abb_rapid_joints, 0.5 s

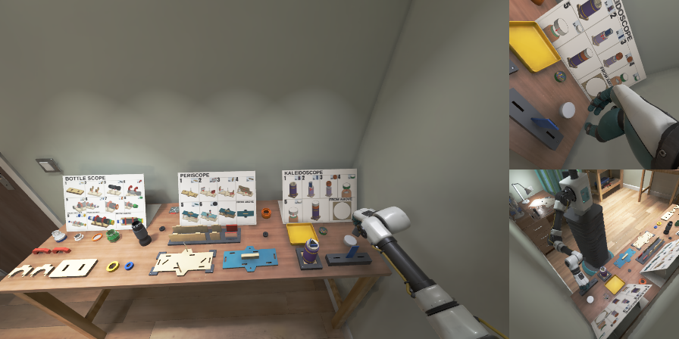R joints 4 48 93 28 -59 0, 466 -556 966, 1 -35 -94, 100 1 1, 22, tips 15 28 124, 24 65 126, 6 65 125, -10 40 66, -22 39 59. Torso joints 448. Base. Camera 80 -22 1572, 83 -15 -54, -18 -98 0
MoveAbsJ [4.1,48.5,92.7,28.4,-58.7,-0.4], vmax, fine, tool0;
g_MoveTo 22.2;
Set_thumb [15.0,27.8,124.2];
Set_index [23.7,64.7,125.7];
Set_middle [5.8,65.3,125.4];
Set_ring [-9.8,40.4,65.7];
Set_little [-21.7,38.6,59.2];
Set_torso [448.3];
Set_base [0.0,0.0,0.0];

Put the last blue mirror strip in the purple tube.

MoveAbsJ [-4.0,45.5,104.8,16.0,-66.5,16.3], vmax, fine, tool0;
g_MoveTo 5.2;
Set_thumb [16.6,41.4,121.1];
Set_index [23.2,57.3,123.4];
Set_middle [5.8,57.8,123.1];
Set_ring [-9.8,40.4,62.4];
Set_little [-21.1,39.1,55.7];
